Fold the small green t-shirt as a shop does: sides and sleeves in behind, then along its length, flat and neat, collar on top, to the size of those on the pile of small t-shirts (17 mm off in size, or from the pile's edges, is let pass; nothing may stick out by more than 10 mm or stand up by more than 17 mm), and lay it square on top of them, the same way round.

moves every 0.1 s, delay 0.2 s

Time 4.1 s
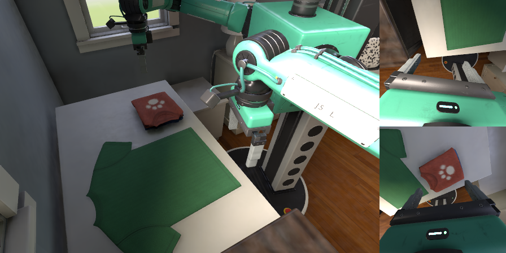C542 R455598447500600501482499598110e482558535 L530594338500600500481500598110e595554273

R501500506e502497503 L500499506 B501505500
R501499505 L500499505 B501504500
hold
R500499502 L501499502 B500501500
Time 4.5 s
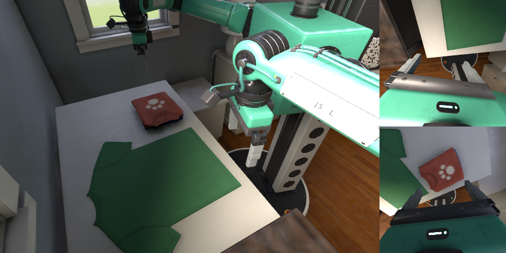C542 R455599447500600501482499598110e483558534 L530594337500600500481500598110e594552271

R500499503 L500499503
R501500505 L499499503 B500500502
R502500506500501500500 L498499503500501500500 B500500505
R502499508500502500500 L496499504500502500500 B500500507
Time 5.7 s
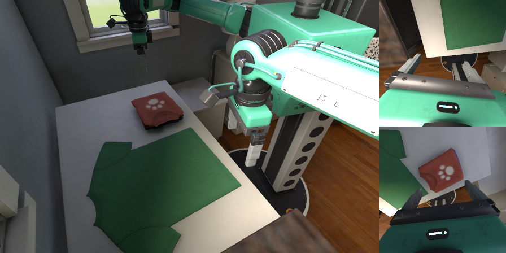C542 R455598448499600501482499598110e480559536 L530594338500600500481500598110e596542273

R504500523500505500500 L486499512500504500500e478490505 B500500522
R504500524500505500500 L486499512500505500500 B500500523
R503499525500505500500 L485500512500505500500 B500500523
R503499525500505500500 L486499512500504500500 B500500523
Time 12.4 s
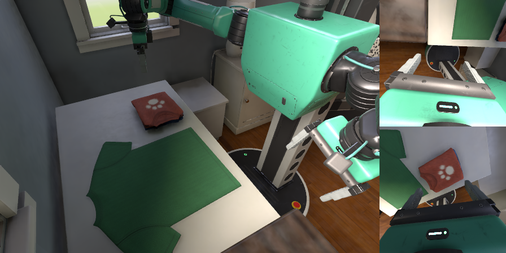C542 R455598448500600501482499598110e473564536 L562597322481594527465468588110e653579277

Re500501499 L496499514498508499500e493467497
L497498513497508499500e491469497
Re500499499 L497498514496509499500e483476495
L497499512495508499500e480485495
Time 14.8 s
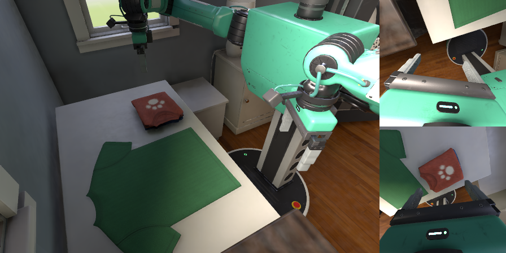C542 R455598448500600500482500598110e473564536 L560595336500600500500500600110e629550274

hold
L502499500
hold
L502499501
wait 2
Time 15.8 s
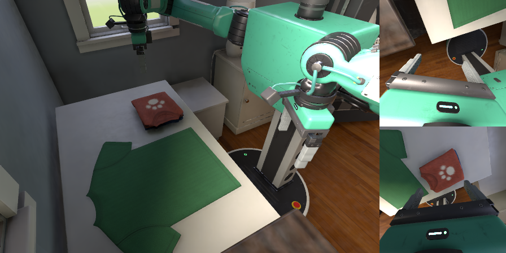C542 R454599445500600501481499598104e471564534 L558596340500600500501500600104e623547274

R487508479500496500500 L476510532500502500500e447482509
R486508477499496501495 L474510535500502501495e443485512
R485510475499495501500 L472512537500502501500e439488516
R484511474500495500494 L471513539500502500494e438491520
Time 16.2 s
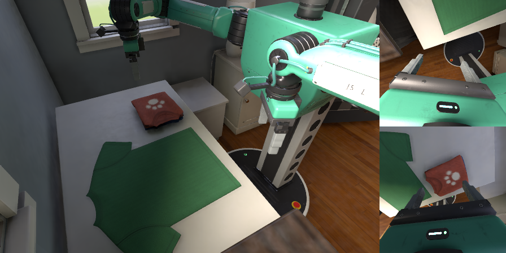C542 R448602437500600501476499597094e468564528 L548600351501600500503500600094e606541276

R484513473500495500500 L470515540501502500500e439494525
R484514473500494500494 L469516540501503501494
R484514474499494501500 L470517540501503501500
R484515474499494501493 L471518540500503501493
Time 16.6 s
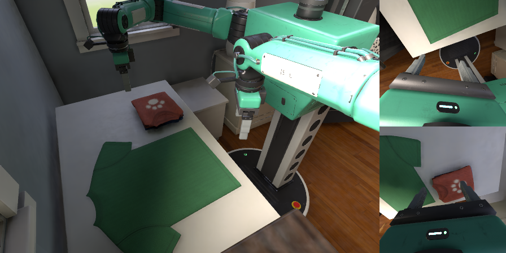C542 R441608426501600501468499595082e462565517 L535606368501600500506500600082e579537285

R485517475500493501500 L472518538500503501500
R485518475500493501493 L473520536501503501493e458509532
R486519477499494500500 L474521534501503501500
R488519478499494500493 L475521532500503501493
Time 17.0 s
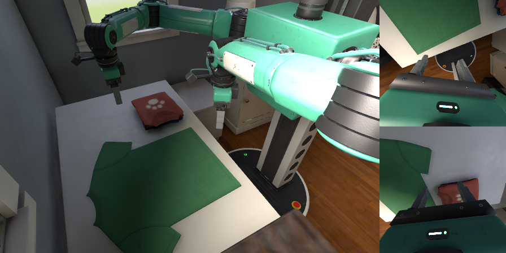C542 R433616415500600501459499591068e458567505 L522614386501600499510501599068e556538299

R489520480500493501500 L477522530500503501500
R490520481500493501494 L480522527501503501494
R491521483500494500500 L483522524501503501500
R492521485500494501494 L484522521500503501494e481515523
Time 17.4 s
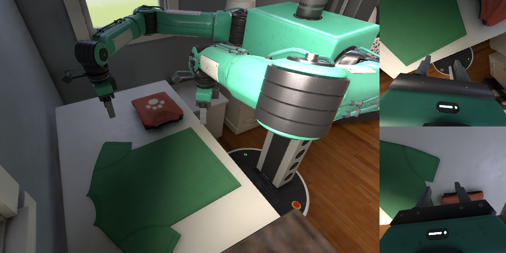C542 R426626404500600500449500586055e455572493 L510626401501600500516500599055e537546316

R493521487499494501500e499508484 L486522519500503500500e484514520
R494520489499494500495 L489521517501502500495e486516518
R495519491500495500500 L491521514501502501500
R497519491500495501495 L493520511500502501495
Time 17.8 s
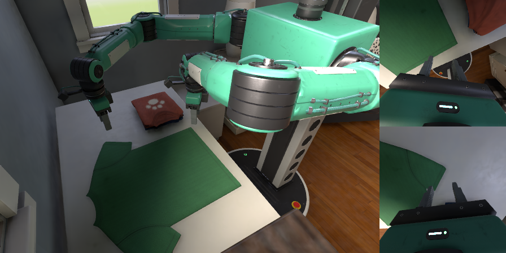C542 R422636399501600500441500581044e454576486 L504636410501600500519500598044e530552326

R497518493500495501500 L494519509500502501500
R498517495500495500496 L496517508500502501496
R499516496500496500500 L498516506500502500500
R500513497499497501500 L498514504500502500500
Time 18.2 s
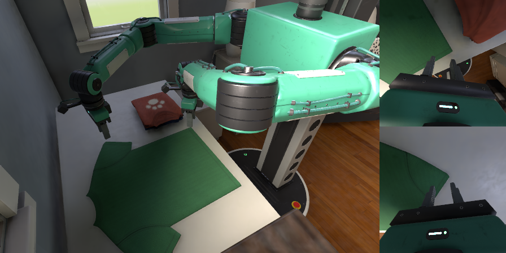C542 R421645396501600500435500576035e454580482 L501644414500600500523500597035e526558331

R500511498499497501500 L499512503
R501509498500497500500 L500509502500501501500
R501504499 L500505501
R501500499500500500497 L501501500501500500497
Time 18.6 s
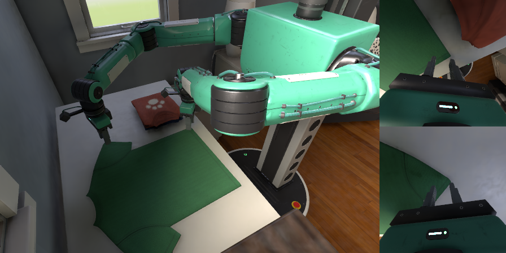C542 R420650395500600500432500573035e454583481 L500650416500600499525501597035e525561333

R501499500500500500497 L501499500500500500497
hold
L501499500500500500500
hold
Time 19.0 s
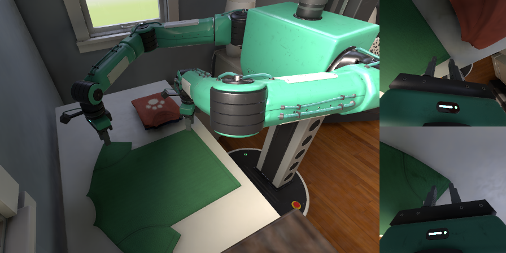C542 R420651395501600500431500573032e455583480 L499651416500600499525500597032e525562333

hold
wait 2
R503497499 L501499499
hold
hold
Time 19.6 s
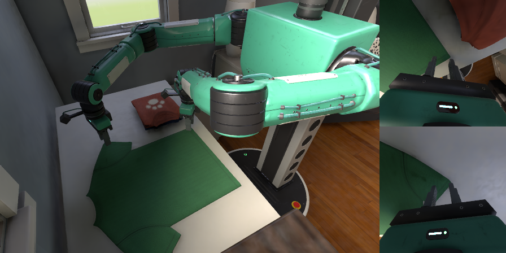C542 R420651395501600500431500573032e455583480 L499651416500600500525500597032e525562333

hold
R501501500 L501500499
R501504500 L501503499
R502506499 L500506499
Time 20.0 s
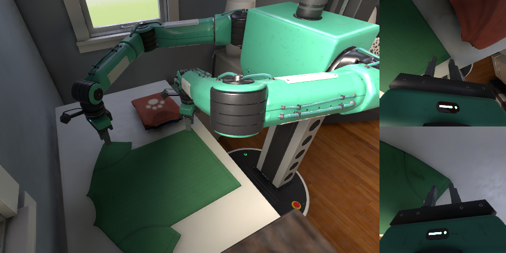C542 R420650395501600500431500573032e455583480 L499651416500600500525500597032e525562333

R502508499500500501500 L499508499
R501509500 L499508498500501501500
R501508500 L499507498
R501505499 L500505499
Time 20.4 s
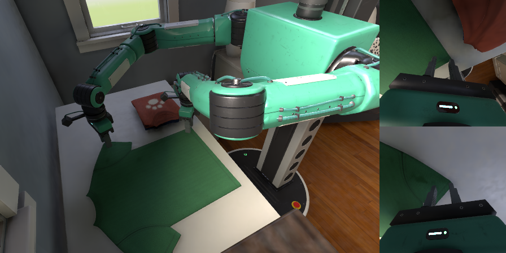C542 R421654394500600500431500573032e455585480 L499654415500600500525500597032e525564333

R501503499
R501502500 L501501500
R502502501 L501502500
R501502500 L501502500
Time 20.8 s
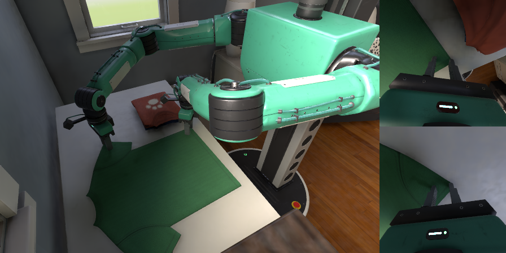C542 R420657394500600500431500573032e455586480 L498656415500600500526500597032e524566333

R501502500 L501502499
L501502499
R501503500
L501502500
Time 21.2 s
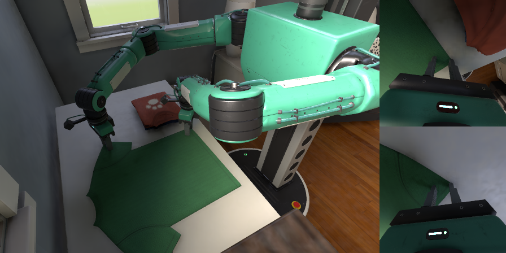C542 R420657394500600500431500573032e455587480 L498657415499600500526500597032e524566333

hold
R501502500
hold
R501502500500501500500
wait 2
R502502500500500500496 L501502499501500500496
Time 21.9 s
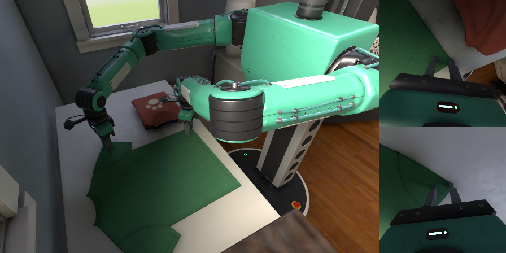C542 R420657394500600500432500573032e455587479 L498657415500600500526501597032e524566333

R503502499 L501502498
R503502498500500500496 L500501497500500500493
R504502498 L500502497
R503502498500500500496 L500502497500500500496
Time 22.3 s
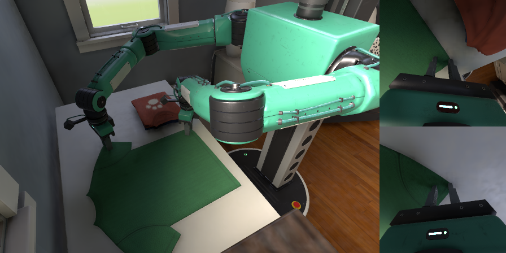C542 R421657394499600500432500573024e455587479 L498657415500600500526500597024e525566333

R503503498 L500501496
R503502498500500500496 L501502496500500500496
R504502498 L500502496
R504503498500499500496 L500502497500500500496
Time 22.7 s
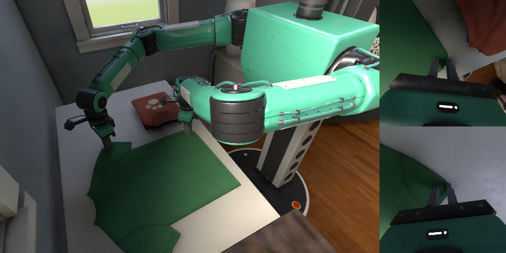C542 R421657393499600500432499573017e455587479 L498657414500600500526500597016e525567332

L500502496
R503502498500500499497 L501501496500500500497
R504502498 L500502496
R504503498500500500497 L500502497499500500497
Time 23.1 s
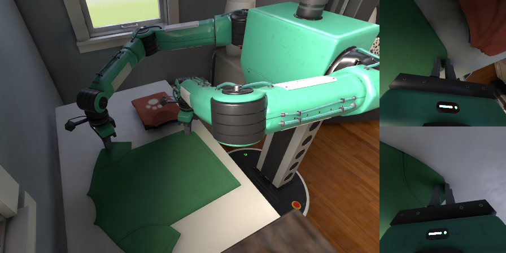C542 R422657393499600500431499573009e455587478 L498657413500600500526500597009e525567331

R503502498
R503502499500500500495 L501502498
hold
R502503499
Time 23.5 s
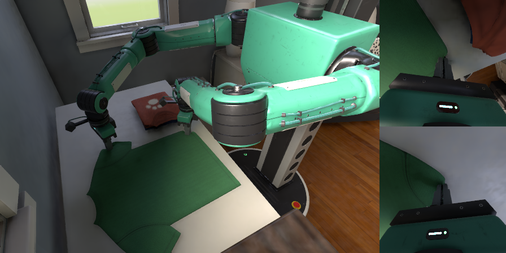C542 R423657392499600500431499573002e455587478 L497657412500600500526500597003e525566331

L501501498
R502502499
L501502498
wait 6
R502503500
hold
hold
R502502499
hold
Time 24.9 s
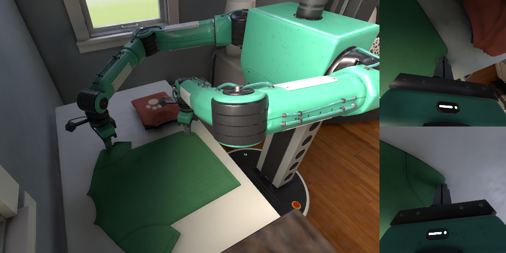C542 R423657392499600500432500573002e455587478 L497657412500600500526500597003e525566330

hold
hold
hold
hold
hold
R502503500
hold
R502502500
hold
L501503499
L501502499
hold
hold
R502503500
hold
hold
R502502500
hold
hold
hold
hold
R502503500
hold
hold
R502502500
hold
hold
hold
R502503500
L501501499
R502502500
L501502499
hold
hold
hold
R502503500
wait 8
R502499500 L501501498501498500500
R502496499501501500500 L501499498502496500500
R502492499 L501498499502495500500
R502489499501501500500 L501497500501495500500
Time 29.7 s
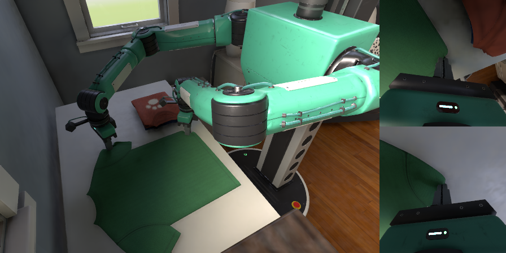C542 R423657392499600500432499573002e455587478 L497657412500600501524499597003e526567329

R502487499501502501500 L502495500501494500500
R502486498501502501500 L502494499502494500500
R503485496501502501500 L502495498503493500500
R504485496501502501500 L501495498503493499500
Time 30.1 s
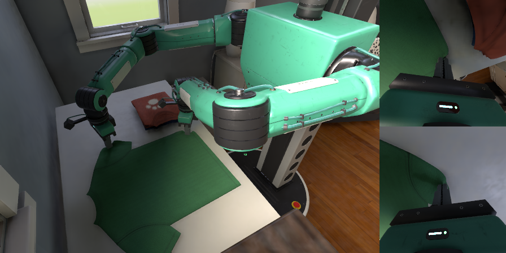C542 R423653392499600502433498575002e455585478 L497656412500600503517497598003e526567328

R504484495501502501500 L502494498502493499500
R504483494502502501500 L502494498502492500500
R505483493502502501500 L502493498503491500500
R506484492502502502500 L503493497503491500500
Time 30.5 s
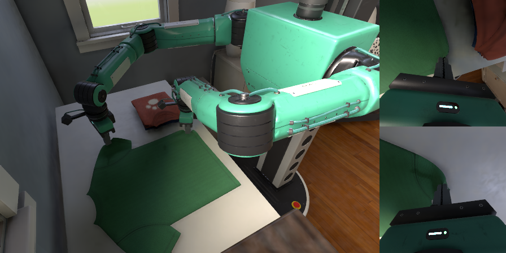C542 R424646390498600503436496577002e454582475 L498653411501600507505493600003e528566325

R507484491502503502500 L504494497503491500500
R508483489502503501500e501490487 L503494496503491501500
R509484487502503501500e501491483 L504494495503490501500
R510485486502503502500e502492484 L504494495504490501500
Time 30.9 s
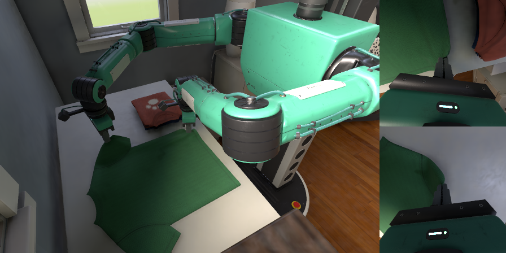C542 R426640386496600506439493579002e454579472 L498651410499599511493489599003e530566321

R510485485502503502500 L504494495504490500500
R511486483502503501500 L505495495503490500500
R512489482502503501500 L505496494503489501500
R513489481502503502500 L504495493503489502500
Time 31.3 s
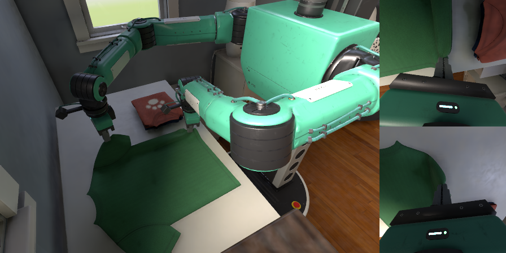C542 R430633379494599509443489581002e455574464 L500648407496599516476483596003e534565315

R513490481502503502500 L505496493503489502500
R513492480502503501500 L506496493504489501500
R514494479502503501500 L505497493504489501500
R514496479502503502500e508496473 L505498493503489502500e510499488
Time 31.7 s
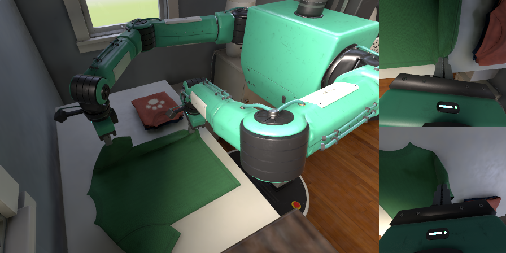C542 R435629371492599513447485583002e457573454 L501647404491598520461478589003e538565309

R514498479502504502500e509496473 L505499493503488502500e509499491
R514500479502504501500 L505499493503488502500
R513501479502503501500 L506500493503489502500
R513504480502503502500 L506501493503489502500
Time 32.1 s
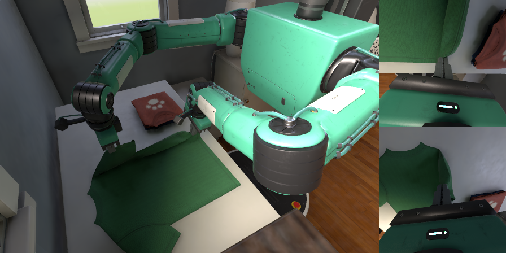C542 R441628361491598516452481586002e460571443 L503646401485596523447472580003e542565305

R513506481502503502500 L505501494503489502500
R512506483502503501500 L504501495502490502500
R507504490 L503501497501494502500
hold
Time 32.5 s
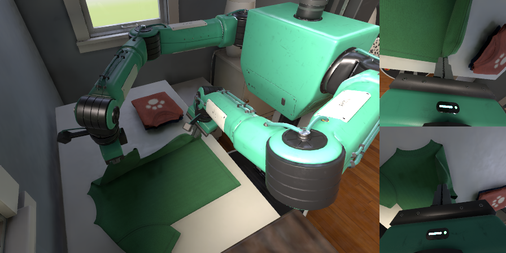C542 R445629353490598520456478587002e464572435 L505646398478594525437467570003e545567301

R501499501
hold
hold
hold
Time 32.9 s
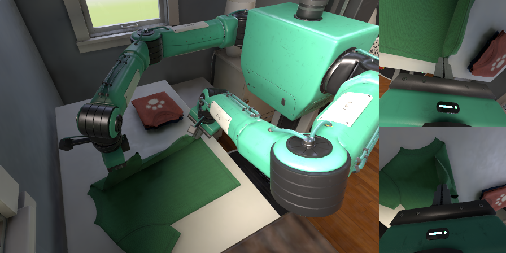C542 R447631351490597521457477587002e466573431 L506647398476594524434465566003e546568300

R500500501 L500500501
R500500502
hold
hold
hold
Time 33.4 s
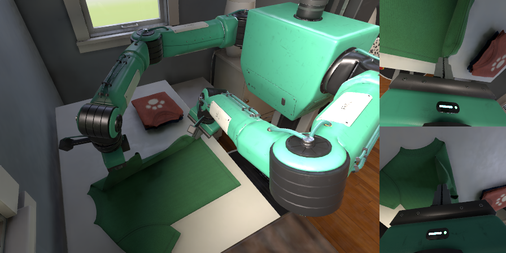C542 R447631351490597521457477587002e465573432 L505647398476594524434466566003e546568300

R505501494501502501500 L502499499501495501500
R510505487502503502500 L503499497501491502500
R512509484502503502500 L504501495502490502500
R510511486502503501500 L505503496502490502500
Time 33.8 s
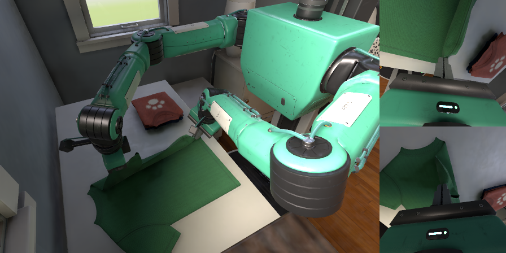C542 R449632348490597522459475588002e468574428 L506647397473593523430464561003e547569299

R508512488502503501500 L504504497502490503500
R507513490502503501500e514505481 L503504497501490503500e503508495
R507514491502503501500 L502504497501490503500e502508497
R506513492501503501500 L502504498501491503500
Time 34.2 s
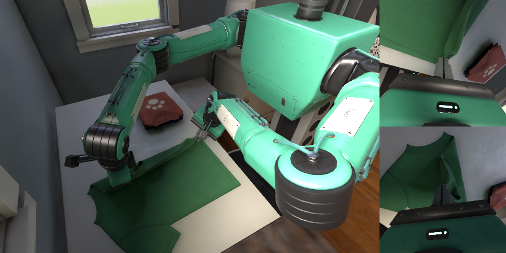C542 R452638342490596526464472589002e473577419 L507649395466591522423460549003e549573297

R505514494501502501500 L502504499501492502500
R504513495502502501500 L502503499502492502500
R504513496502502501500 L501503500501492503500
R504512497501502501500 L501504500501493503500e503519500
